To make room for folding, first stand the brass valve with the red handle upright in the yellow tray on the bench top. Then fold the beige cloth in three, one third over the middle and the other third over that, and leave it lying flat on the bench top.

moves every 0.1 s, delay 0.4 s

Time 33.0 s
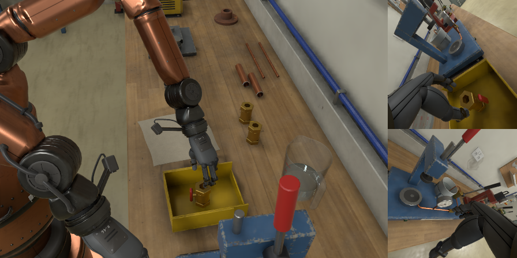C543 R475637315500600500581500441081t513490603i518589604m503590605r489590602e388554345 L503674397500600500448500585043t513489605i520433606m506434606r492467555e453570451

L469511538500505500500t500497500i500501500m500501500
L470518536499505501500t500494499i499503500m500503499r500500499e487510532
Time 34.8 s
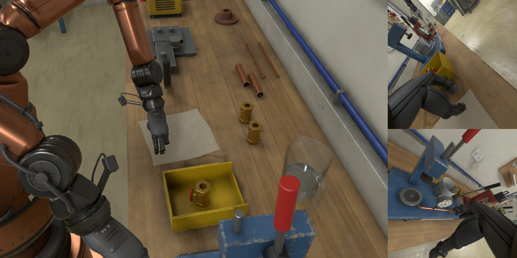C543 R475637315500600500581500441081t513490603i518589604m503590605r489590602e388554345 L472692434499600500466500594028t513481605i520441605m506441605r492466556e439582487

L500512496
L500507499
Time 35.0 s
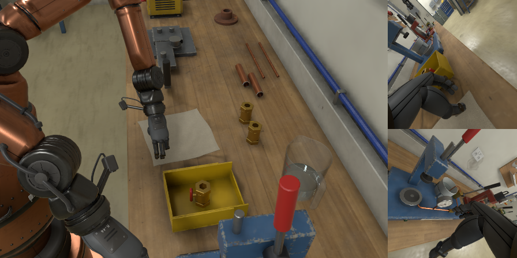C543 R475637315500600500581500441081t513490603i518589604m503590605r489590602e388554345 L473696431499600502467498594028t513481605i520441605m506441605r492466556e442585486

hold
hold
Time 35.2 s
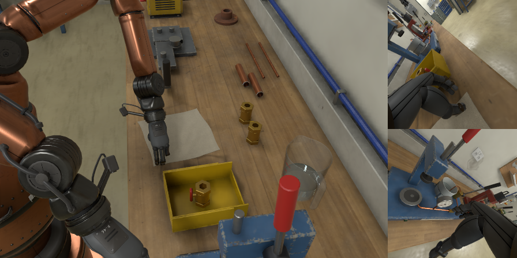C543 R475637315500600500581500441081t513490603i518589604m503590605r489590602e388554345 L473700429499600503467497594028t513481605i520441605m506441605r492466556e443589485

hold
L500500500
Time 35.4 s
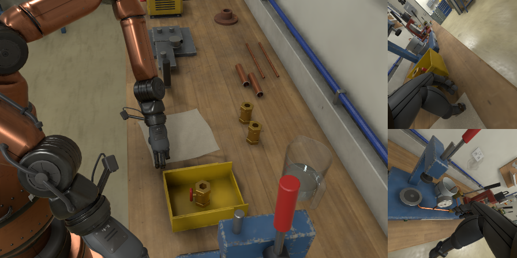C543 R475637315500600500581500441081t513490603i518589604m503590605r489590602e388554345 L473701429499600503467497595028t513481605i520441605m506441605r492466556e444591485

L500502500
L499503500
L499503500
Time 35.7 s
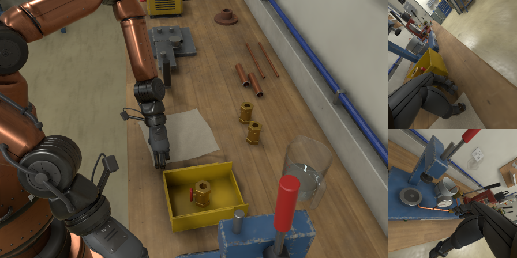C543 R475637315500600500581500441081t513490603i518589604m503590605r489590602e388554345 L473701429499600503467497594028t513481605i520441605m506441605r492466556e444591485

L500503500
L500503500
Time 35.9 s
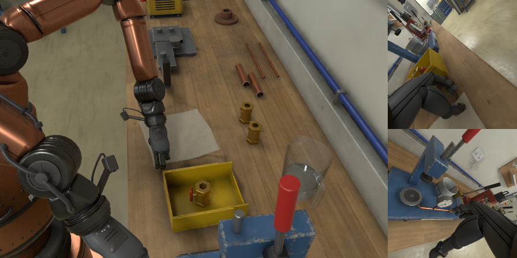C543 R475637315500600500581500441081t513490603i518589604m503590605r489590602e388554345 L473702429499600503467497594028t513481605i520441605m506441605r492466556e444591486

L500503500
L499503500i500500501
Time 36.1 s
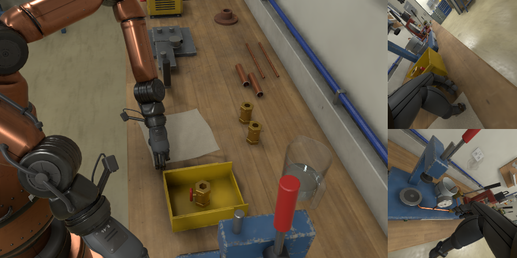C543 R475637315500600500581500441081t513490603i518589604m503590605r489590602e388554345 L473703429499600503467497594028t513481605i520441605m506441605r492466556e444592486

Lt500499500m500499501
hold
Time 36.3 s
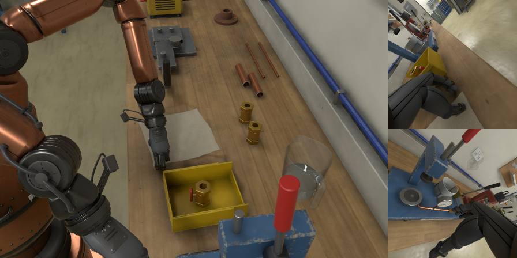C543 R475637315500600500581500441081t513490603i518589604m503590605r489590602e388554345 L473703429499600503467497594028t513481605i520441605m506441605r492466556e444593486

hold
Li501498501
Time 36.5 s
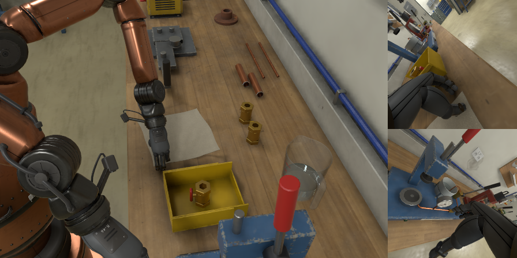C543 R475637315500600500581500441081t513490603i518589604m503590605r489590602e388554345 L473703429499600503467497594028t513482605i520441605m505441605r492466556e444593486

Lt500499500
hold
Li501497500
L499504501t500494500i500506500m500505500
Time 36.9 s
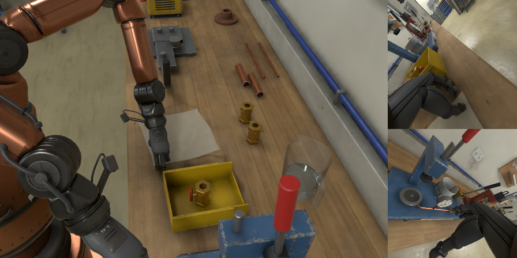C543 R475637315500600500581500441081t513490603i518589604m503590605r489590602e388554345 L473703428499600502467498594027t513481605i520442606m505441605r492466556e444593486

L499504502
L498503503i500505500
L498503505t500495500i500507499m500505500
L498504506t500495500i500508499m500505500
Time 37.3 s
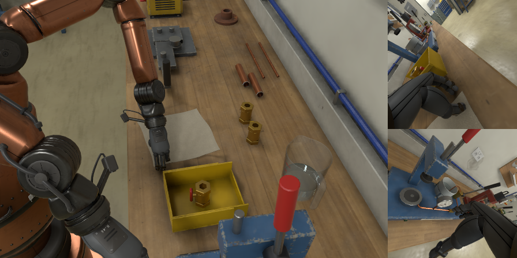C543 R475637315500600500581500441081t513490603i518589604m503590605r489590602e388554345 L473703428499600502467498594027t513480605i520442605m506441605r492466556e444593486

L498503505m500505500
L498503505t500496500i500506500m500505500
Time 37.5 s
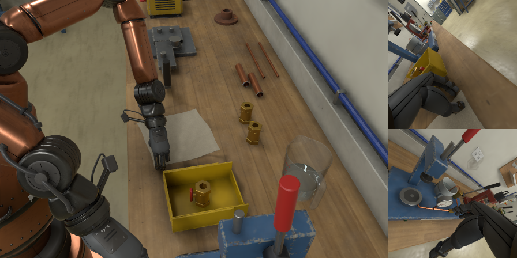C543 R475637315500600500581500441081t513490603i518589604m503590605r489590602e388554345 L473703428499600502467498595020t513477605i520443606m505445605r492466556e444593486

L499503504t500496500i500505500m500505500
L499503504t500496500i500505500m500505500
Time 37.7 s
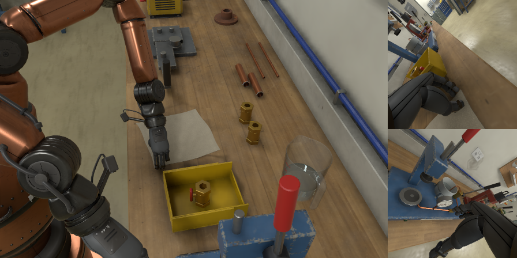C543 R475637315500600500581500441081t513490603i518589604m503590605r489590602e388554345 L473703429499600502467498595013t513473605i520447606m505448605r492466556e444593487

L498504505t500496500i500507500m500505500
L498504506t500495500i499507499m500505500
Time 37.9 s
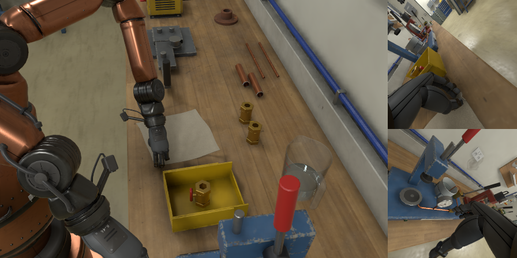C543 R475637315500600500581500441081t513490603i518589604m503590605r489590602e388554345 L472703430499600502468498595007t513470604i520451605m505451605r492466556e443593487

L498504506t500495500i499508498m500506500
Lt500494500i499507498m500506500
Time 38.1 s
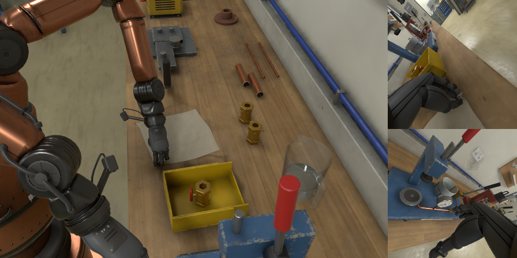C543 R475637315500600500581500441081t513490603i518589604m503590605r489590602e388554345 L472703430499600502468498595003t513468605i521452606m506454605r492466556e443592487

Lt500495499i499503499m499502499
L499504503t501491497i498504499m499505498r500500499
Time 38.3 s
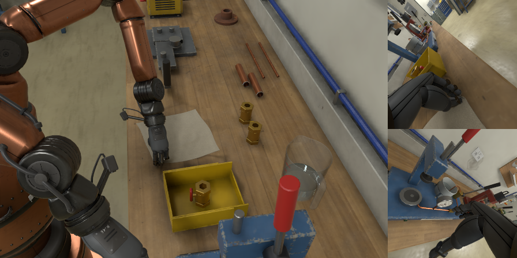C543 R475637315500600500581500441081t513490603i518589604m503590605r489590602e388554345 L472703431499600502468498595000t513467605i521454606m506455606r492466556e443592487

Lt501485495i498506498m499508496r500500497
L499503503
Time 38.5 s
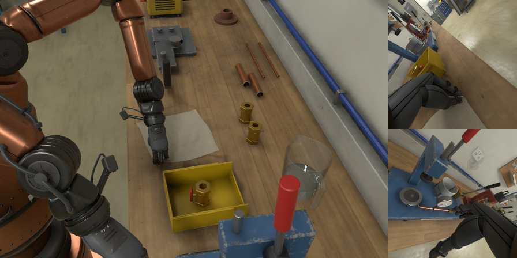C543 R475637315500600500581500441081t513490603i518589604m503590605r489590602e388554345 L472703431499600502468498595000t513467606i521458605m506457607r492466556e443592488

hold
Li498505498r500500498
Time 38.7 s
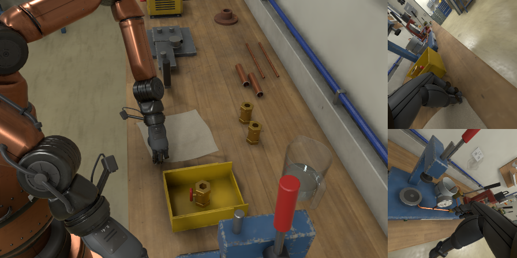C543 R475637315500600500581500441081t513490603i518589604m503590605r489590602e388554345 L472703431499600502468498595000t512466606i520459605m505456606r492466556e443592488

Lr500500498
Lr500500498
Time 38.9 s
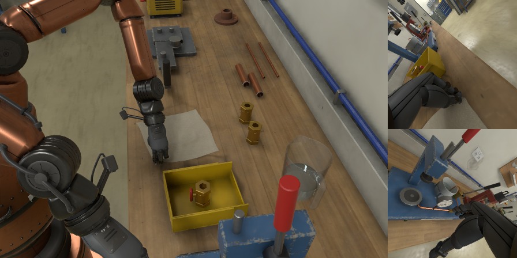C543 R475637315500600500581500441081t513490603i518589604m503590605r489590602e388554345 L472703431499600502468498595000t512466606i520460605m506457606r492466554e443592488

L499496502500501500500r500500498
L498489506499503500500r500500498
L497483511499505500500r500500498
L497480516500506500500i498505498r500499498
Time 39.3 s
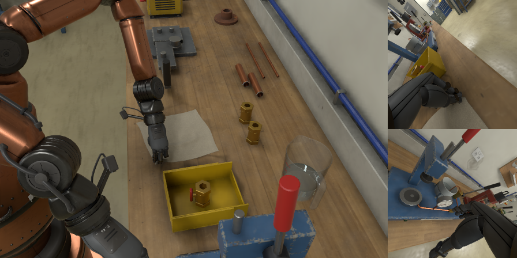C543 R475637315500600500581500441081t513490603i518589604m503590605r489590602e388554345 L472703432499600502468497595000t513466606i520460605m507457606r492466552e442592488

L496482520499506500500r500499498
L495487524499506501500
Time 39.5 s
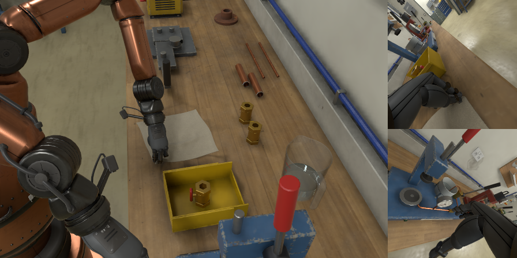C543 R475637315500600500581500441081t513490603i518589604m503590605r489590602e388554345 L472702432499600502469498595000t513466606i520461605m507457607r492466551e442589488

L495495527499507501500r500499499
L496503528499507500500r500499499
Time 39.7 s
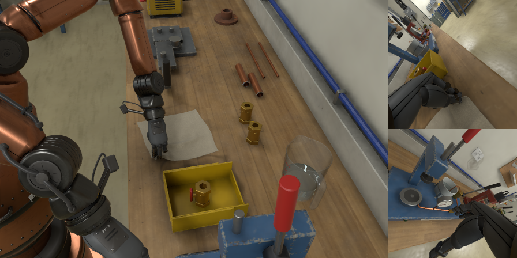C543 R475637315500600500581500441081t513490603i518589604m503590605r489590602e388554345 L471699434500600502472498596000t513466606i520461605m507457607r492466550e441587487

L496510524499506500500
L496513519500506500500r500499499
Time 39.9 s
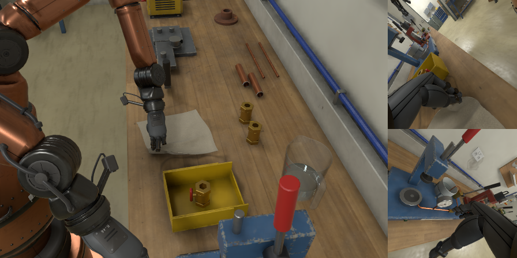C543 R475637315500600500581500441081t513490603i518589604m503590605r489590602e388554345 L470694440500600501477499597000t512466606i520461605m507457607r492465548e439580487

L497514513500505500500
L498514508500504500500
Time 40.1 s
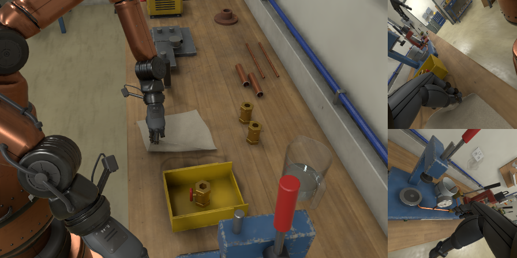C543 R475637315500600500581500441081t513490603i518589604m503590605r489590602e388554345 L469693446499600500483500599000t512466606i520461605m507457607r492465548e438580488

L499511505
L500505502500501500500
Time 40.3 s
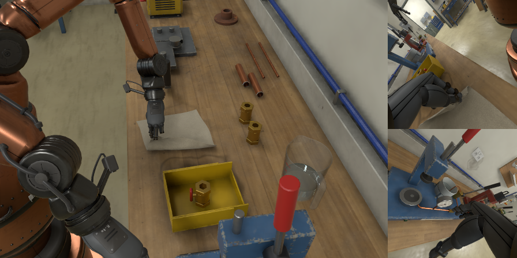C543 R475637315500600500581500441081t513490603i518589604m503590605r489590602e388554345 L468696451499600500487500599000t513465606i519462604m507457607r492464547e438583489

hold
hold
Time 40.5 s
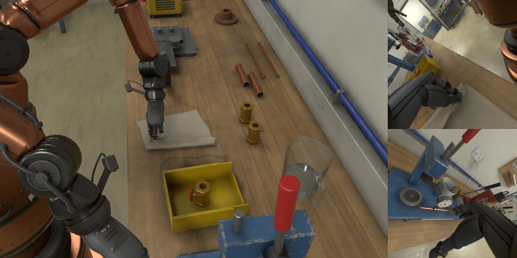C543 R475637315500600500581500441081t513490603i518589604m503590605r489590602e388554345 L468699453499600500491500600000t512465606i520462604m507457607r492464547e438586490

hold
L496499498500492499500
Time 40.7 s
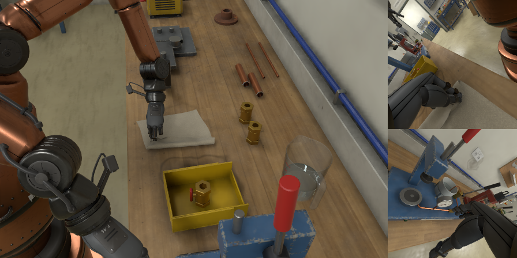C543 R475637315500600500581500441081t513490603i518589604m503590605r489590602e388554345 L468701454499600500492500600000t512465606i520462604m507457607r492464547e439587490

L492498497500484499500
L491498497500482499500
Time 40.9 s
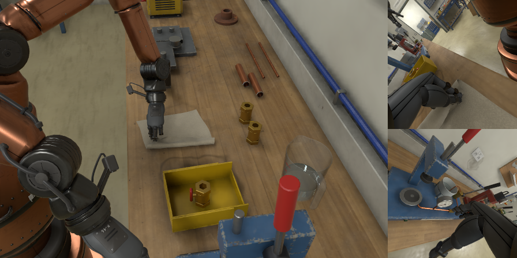C543 R475637315500600500581500441081t513490603i518589604m503590605r489590602e388554345 L468701454499600500492500600000t512465606i520462604m507457607r492464547e439587490

L492498497500484500500
L495499498500490500500
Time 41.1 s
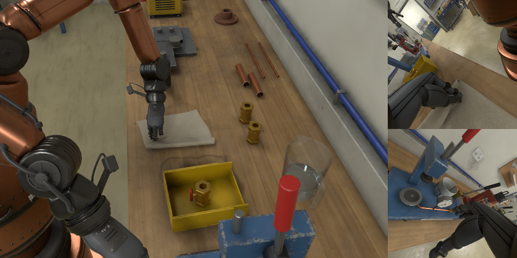C543 R475637315500600500581500441081t513490603i518589604m503590605r489590602e388554345 L467701454500600500488500599000t512465606i520462604m507457607r492464547e437587491

hold
hold
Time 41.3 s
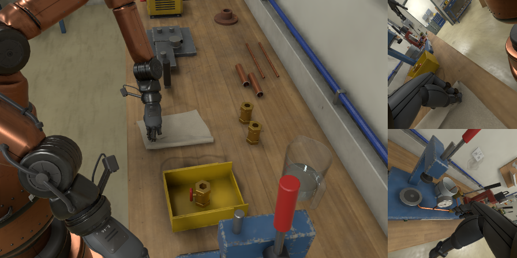C543 R475637315500600500581500441081t513490603i518589604m503590605r489590602e388554345 L465701453500600500474500597000t512465606i520462604m507457607r492464547e433587495

hold
L497499504500501500500
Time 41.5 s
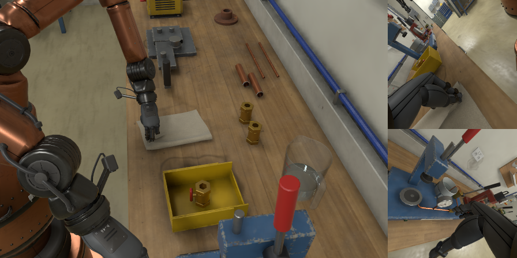C543 R475637315500600500581500441081t513490603i518589604m503590605r489590602e388554345 L464701453500600500467500594000t512465606i520462604m507457607r492464547e431587497

L495499508500502500500
L495499508500502501500
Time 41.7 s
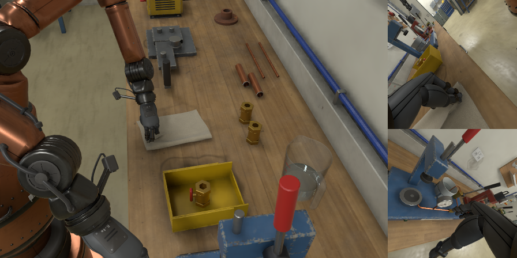C543 R475637315500600500581500441081t513490603i518589604m503590605r489590602e388554345 L464701453500600500466500594000t512465606i520462604m507457607r492464547e430587498

L497499507500502501500
hold
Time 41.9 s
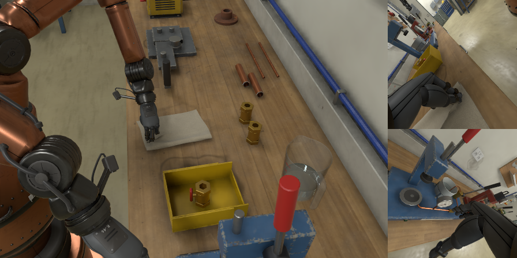C543 R475637315500600500581500441081t513490603i518589604m503590605r489590602e388554345 L464701453500600500466500594000t512465606i520462604m507457607r492464547e429587498

L499500501
hold
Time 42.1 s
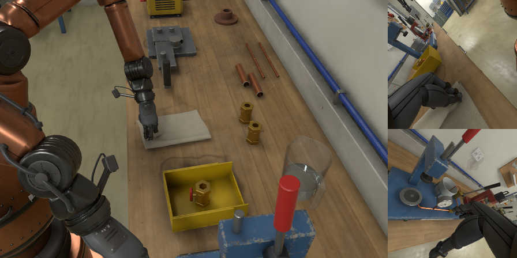C543 R475637315500600500581500441081t513490603i518589604m503590605r489590602e388554345 L463701455500600500467500594000t512465606i520462604m507457607r492464547e429587498

hold
hold
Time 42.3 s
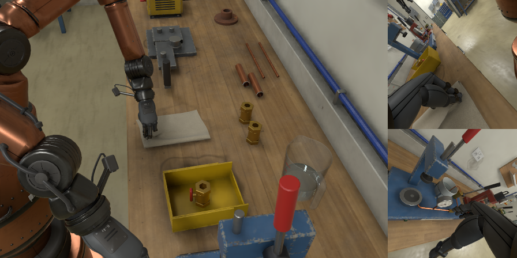C543 R475637315500600500581500441081t513490603i518589604m503590605r489590602e388554345 L462700456500600500469500595000t512465606i520462604m507457607r492464547e429586498

L497498498500496499500
L494496497500492499500
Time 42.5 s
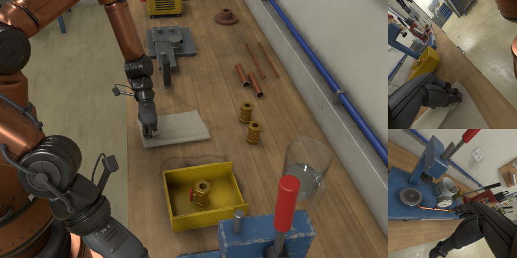C543 R475637315500600500581500441081t513490603i518589604m503590605r489590602e388554345 L462701456499600500469500595000t512465606i520462604m507457607r492464547e429586498

L495497499500494500500
hold
hold
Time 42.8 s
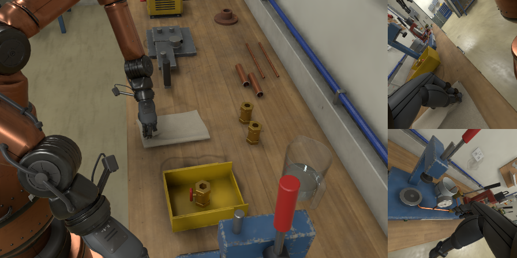C543 R475637315500600500581500441081t513490603i518589604m503590605r489590602e388554345 L462700456500600500468500595000t512465606i520462604m507457607r492464547e428586499

hold
hold
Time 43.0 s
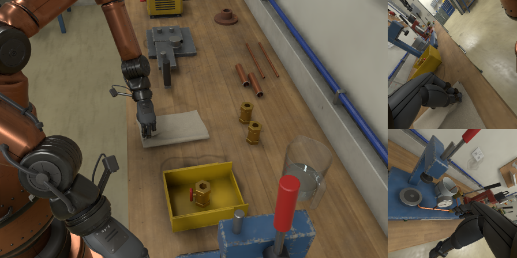C543 R475637315500600500581500441081t513490603i518589604m503590605r489590602e388554345 L461700456500600500462500592000t512465606i520462604m507457607r492464547e425586501

L499501500
L499502501t501490497i499501500m498505497r500501501
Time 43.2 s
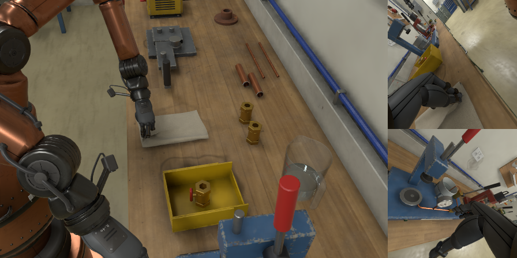C543 R475637315500600500581500441081t513490603i518589604m503590605r489590602e388554345 L461700456500600500461500592000t512465606i520462604m507457607r492464547e425586501

L499502503t501501498i501493501m499496498r500501504
L499500504t500511499i501484501m499488499r500503506
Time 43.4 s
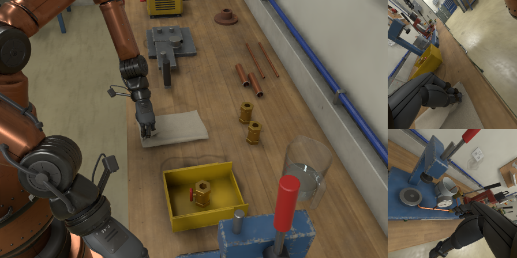C543 R475637315500600500581500441081t513490603i518589604m503590605r489590602e388554345 L461700455500600500461500592000t512465606i520462604m507457607r492464547e425586501

L498499505t500513499i501486501m500487499r500502506
L498499506t500513500i500487500m500489500r500501505
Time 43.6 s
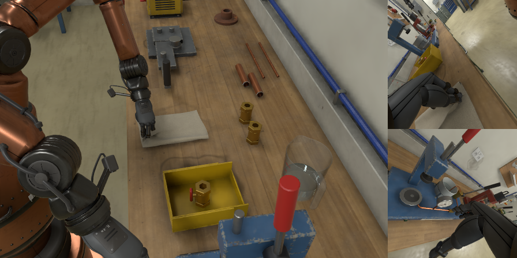C543 R475637315500600500581500441081t513490603i518589604m503590605r489590602e388554345 L460700456500600500461500592000t512465606i520462604m507457607r492464547e425587501

L498498507t500506500m500495500r500500504
L498495507t500503500i500495500m500497500e498493499
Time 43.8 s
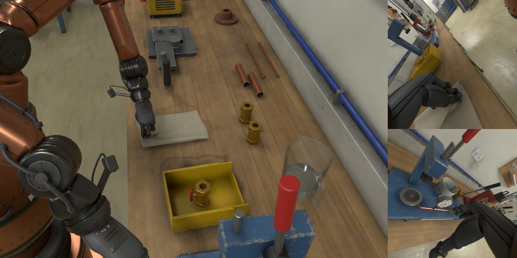C543 R475637315500600500581500441081t513490603i518589604m503590605r489590602e388554345 L460700456500600500461500592000t512465605i520459605m505455606r492465549e425587501

L498490504t500503500i500495500m500497500r500500501e498489497
L499485501e497485496
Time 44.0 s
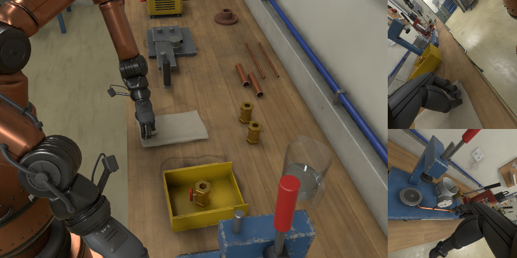C543 R475637315500600500581500441081t513490603i518589604m503590605r489590602e388554345 L460700458500600500461500592014t512474604i520449606m505446605r492467553e424586501

L499481500e497481494
L500480500500498500500e496480494
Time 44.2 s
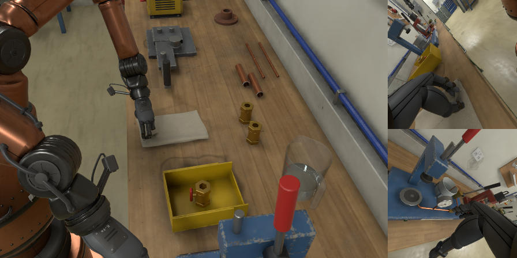C543 R475637315500600500581500441081t513490603i518589604m503590605r489590602e388554345 L460700459500600500461500592022t512478605i520444606m505443605r492466555e424585501

L500486500500494500500
L500493502500488500500
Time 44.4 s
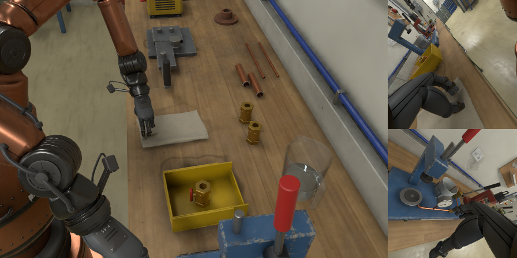C543 R475637315500600500581500441081t513490603i518589604m503590605r489590602e388554345 L459698460500600500461500592024t512479604i520443606m505442605r492466556e424584501

L499496504500481500500
L499496504500475499500
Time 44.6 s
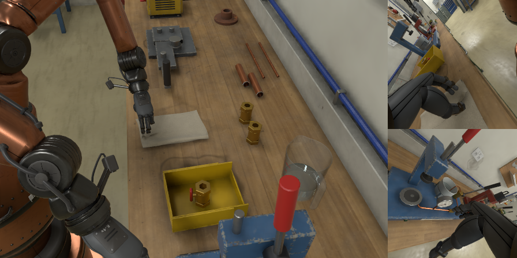C543 R475637315500600500581500441081t513490603i518589604m503590605r489590602e388554345 L459693460500600500461500592028t512480604i520440606m505440605r492466556e422577499

L498496504500470500500
L498495506500468500500e441540529
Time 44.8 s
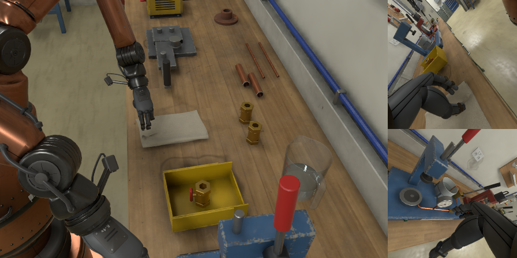C543 R475637315500600500581500441081t513490603i518589604m503590605r489590602e388554345 L459690460500600500455500589028t512481604i520440606m505440605r492466556e419576500

L498495507500470500500e458528517
L500495506500472499500e481511506
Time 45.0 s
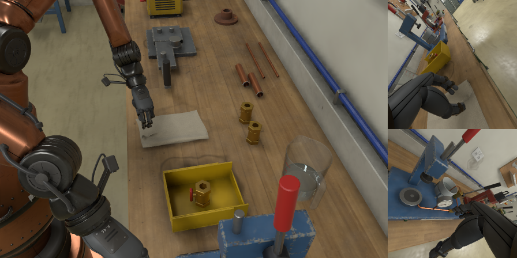C543 R475637315500600500581500441081t513490603i518589604m503590605r489590602e388554345 L459690461500600500441500581028t512481604i520440606m505440605r492466556e411580506

L501496504500472499500e494505502
L500497504500469500500e498508502
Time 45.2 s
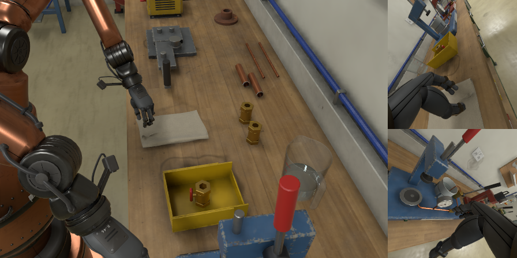C543 R475637315500600500581500441081t513490603i518589604m503590605r489590602e388554345 L458689462499600500424499565028t512481604i520440606m505440605r492466556e398588512

L498498506500466500500e501512502
L498498506500466500500e510510500
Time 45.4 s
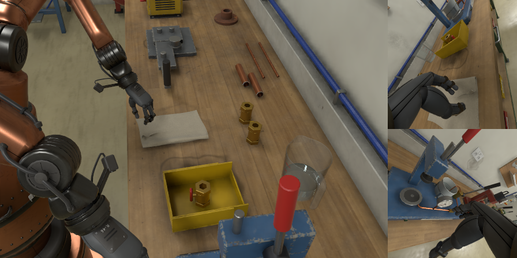C543 R475637315500600500581500441081t513490603i518589604m503590605r489590602e388554345 L458688463500600500411500546028t512481604i520440606m505440605r492466556e393591514

L498499506500466500500e522503497
L499500505500466501500e532498494
